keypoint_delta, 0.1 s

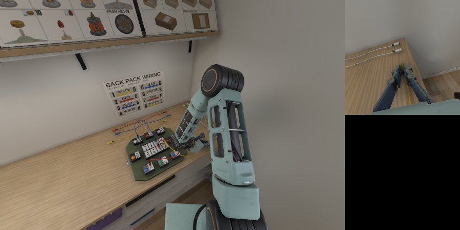R 229 655 445, 71 59 38, 47 0 -88, 11. Head 2 42. Camera 682, 0 67 74, 100 0 0

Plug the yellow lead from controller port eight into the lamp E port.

R496471505501511484490510502 E500499
